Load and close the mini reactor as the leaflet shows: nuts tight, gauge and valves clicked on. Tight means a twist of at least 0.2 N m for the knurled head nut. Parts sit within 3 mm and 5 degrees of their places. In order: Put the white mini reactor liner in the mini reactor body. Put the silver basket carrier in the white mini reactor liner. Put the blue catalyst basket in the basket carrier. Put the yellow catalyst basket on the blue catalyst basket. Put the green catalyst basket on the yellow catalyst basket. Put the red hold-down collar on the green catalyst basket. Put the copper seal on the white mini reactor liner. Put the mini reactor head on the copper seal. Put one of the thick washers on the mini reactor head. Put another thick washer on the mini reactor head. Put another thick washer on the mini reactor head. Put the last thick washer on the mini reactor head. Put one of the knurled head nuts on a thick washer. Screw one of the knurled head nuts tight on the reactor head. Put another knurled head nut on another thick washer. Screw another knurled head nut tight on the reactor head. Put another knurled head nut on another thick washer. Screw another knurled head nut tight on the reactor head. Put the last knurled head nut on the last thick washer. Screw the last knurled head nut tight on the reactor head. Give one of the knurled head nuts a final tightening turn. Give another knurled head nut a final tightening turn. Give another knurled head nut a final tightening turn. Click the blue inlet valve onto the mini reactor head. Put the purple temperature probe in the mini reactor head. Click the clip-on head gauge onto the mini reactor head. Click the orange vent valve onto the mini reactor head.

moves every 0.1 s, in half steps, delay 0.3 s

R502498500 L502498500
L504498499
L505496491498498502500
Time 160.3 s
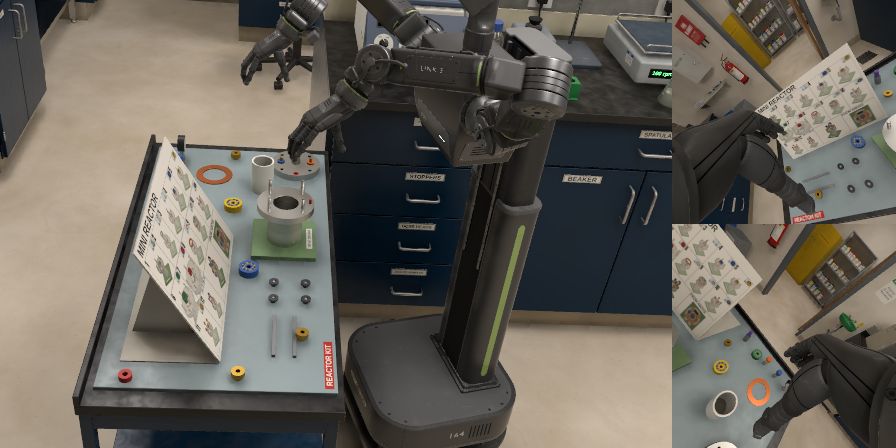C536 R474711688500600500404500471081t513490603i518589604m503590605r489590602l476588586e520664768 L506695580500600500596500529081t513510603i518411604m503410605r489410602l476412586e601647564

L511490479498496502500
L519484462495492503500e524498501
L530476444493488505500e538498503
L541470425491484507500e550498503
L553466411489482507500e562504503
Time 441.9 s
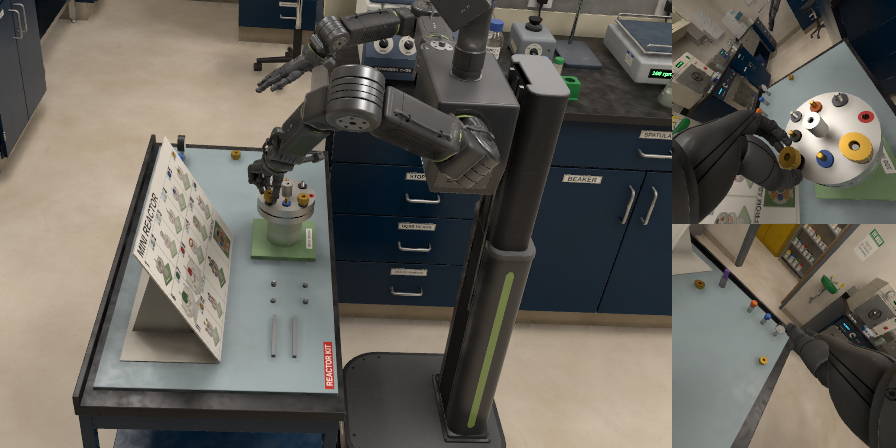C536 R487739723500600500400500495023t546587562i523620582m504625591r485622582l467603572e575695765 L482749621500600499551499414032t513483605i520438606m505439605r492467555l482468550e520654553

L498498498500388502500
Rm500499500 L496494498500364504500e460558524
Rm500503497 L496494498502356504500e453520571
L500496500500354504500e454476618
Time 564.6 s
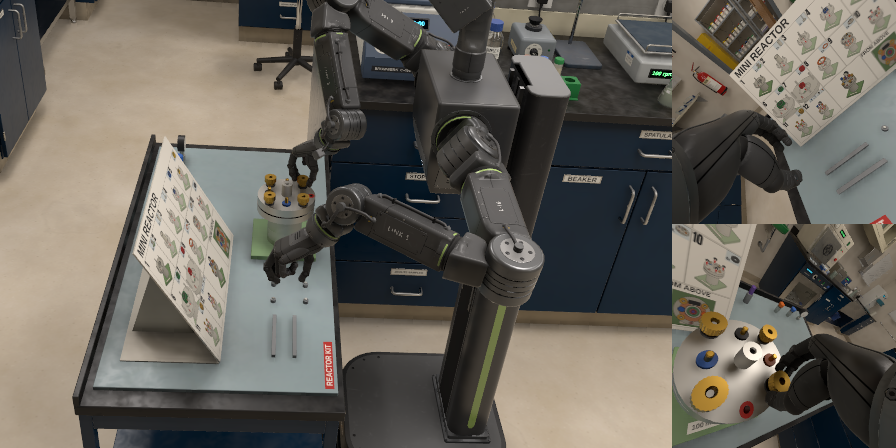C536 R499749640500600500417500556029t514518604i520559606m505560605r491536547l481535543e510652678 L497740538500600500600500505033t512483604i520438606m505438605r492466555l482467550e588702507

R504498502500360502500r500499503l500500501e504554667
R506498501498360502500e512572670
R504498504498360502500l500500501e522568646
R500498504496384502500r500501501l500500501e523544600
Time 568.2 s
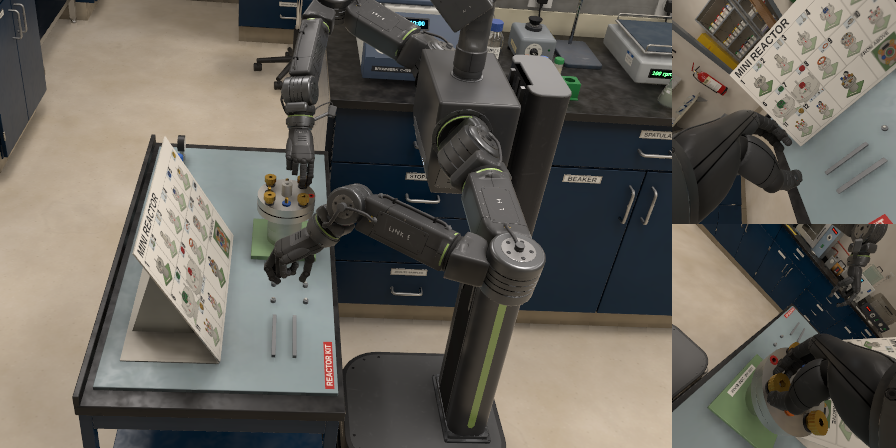C536 R500749640499600501506501400019t512520604i520550606m505552605r492534549l482533544e511673727 L497740538500600500600500505033t512483604i520438606m505438605r492466555l482467550e588702507

R500498504498576500500
R498498504498596502500
R498498504498618504500t504514496m500488495r499501499e467564477
R498498504498634502500e455536437
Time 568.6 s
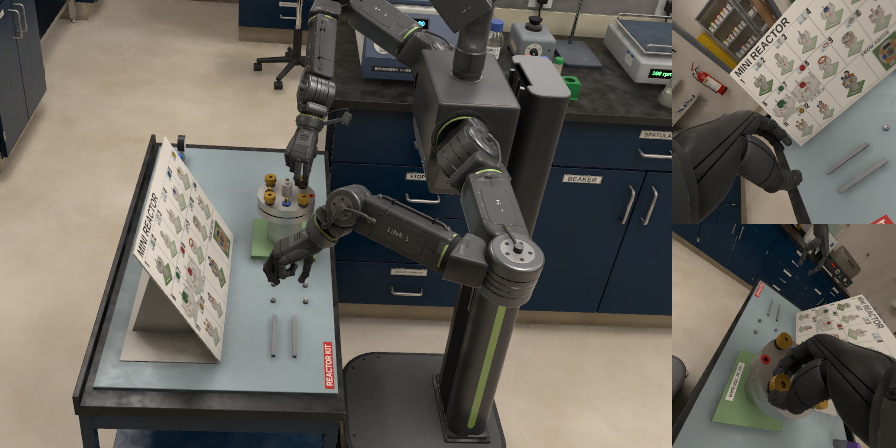C536 R500750639501600501467501406018t511521604i520550605m505553605r492534548l482535543e513668726 L497740538500600500600500505033t512483604i520438606m505438605r492466555l482467550e588702506

R500498504496640502500e450486389
R503498506496640502500e459438346
R503498506500640504500e474406320
R505498506502642504500e497396309
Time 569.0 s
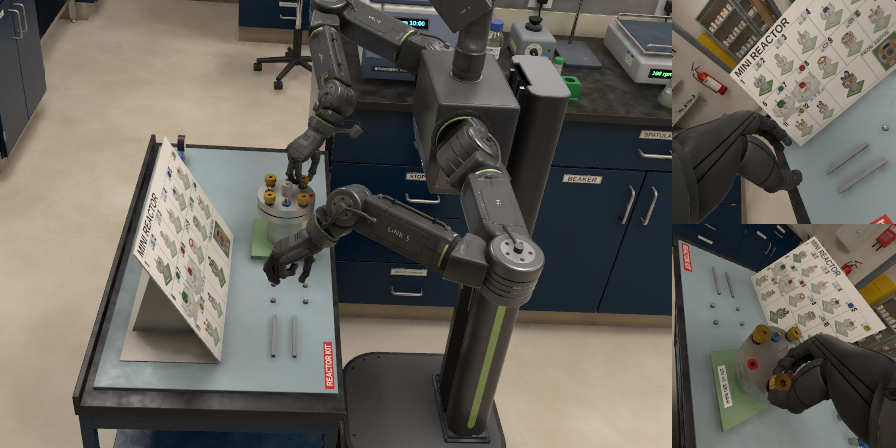C536 R500750639502600501418502443018t513522604i520550606m506554605r491535547l482535542e509677725 L497740538500600500600500505033t512483604i520438606m505438605r492466555l482467550e588702507

R505498508504642504500e520400315
R507500507502642504500e539410327
R507498507502642502500e534448366
R509498505500642502500e523478401
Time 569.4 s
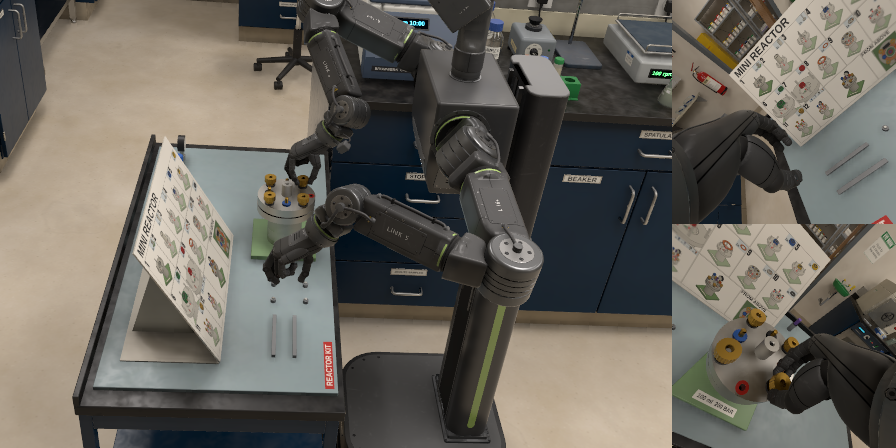C536 R499750639501600499401501516018t513522604i520551606m506554605r491535547l482535542e503666700 L497740538500600500600500505033t512483604i520438606m505438605r492466555l482467550e588702507

R509500505502632500500t500510498i498492498m499492497r500501500e525484417
R508498501500594500500t499503499i500498499m500498499r500501500e525484437
R508498499500544500500t499500500i500501500m500501500r500499500e514490466
R508498499500476500500t499499500i500501500m500502500r500499500e490510515
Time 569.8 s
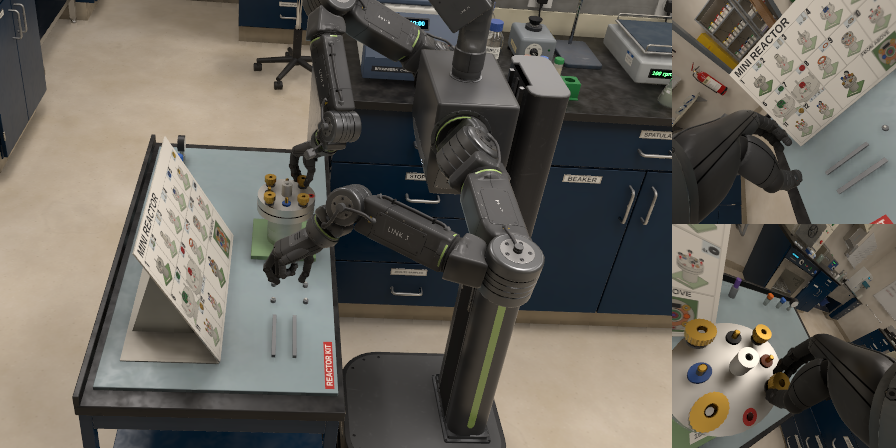C536 R499750640500600500441500581018t515522604i520551606m506553605r491535547l482535542e508655678 L497740538500600500600500505033t512483604i520438606m505438605r492466555l482467550e588702507

R506498501500422500500t499498500i499501500m500502500e482514542
R504498502500386500500t499497500i499501500m500502500e495492545
R502498500500370500500t499494500i499506499m500506500r500500501l500500501
R504498498500364500500t499496500i499508499r500500503l500498504
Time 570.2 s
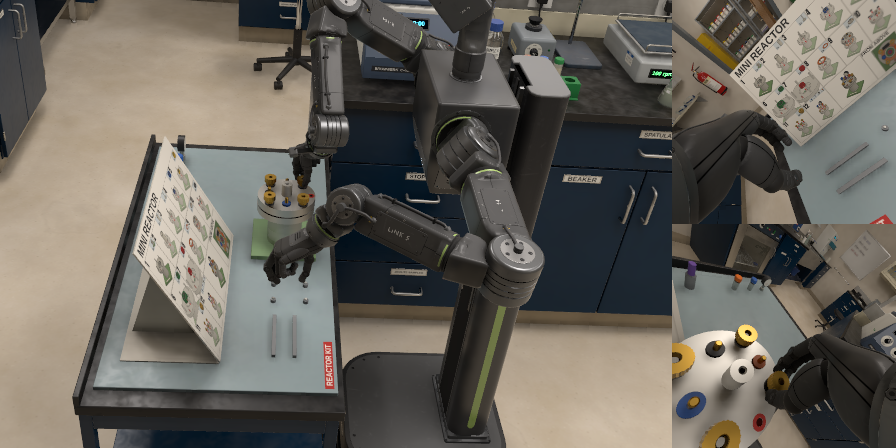C536 R500749640500600500458500591022t515520604i521554606m506555606r491535547l482535542e511653671 L497740538500600500600500505033t512483604i520438606m505438605r492466555l482467550e588702507

R506498497500364500500t499500500r500501504l500499503e496498591
R506498499500364500500t499502500i500502500r500499505l501499505e487520624
R504498502500364500500r500500503
R504500504498364500500l501499503e499542655
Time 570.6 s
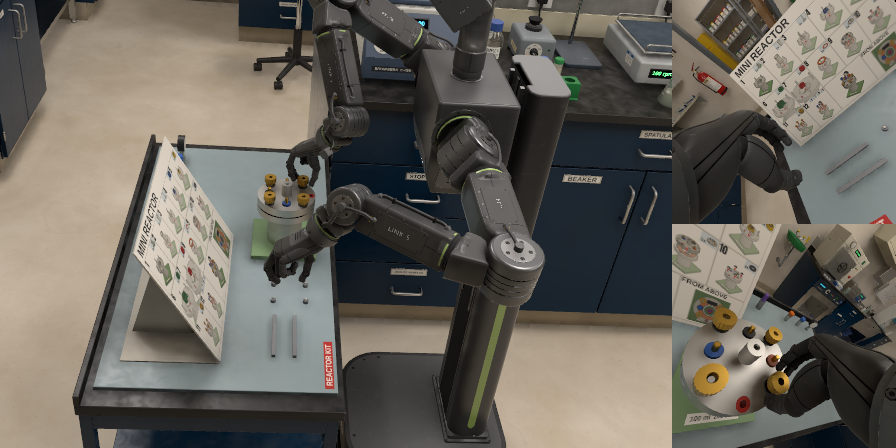C536 R500749640500600500409500542033t514515604i520561606m506561606r491535549l482534545e510651679 L497740538500600500600500505033t512483604i520438606m505438605r492466555l482467550e588702507

R504500502498364502500i500499500r500500502e506564668
R504498502498364502500l500500501e514580669
R502500504498366502500l500500501e523570640
R501500506498372500500e526534590
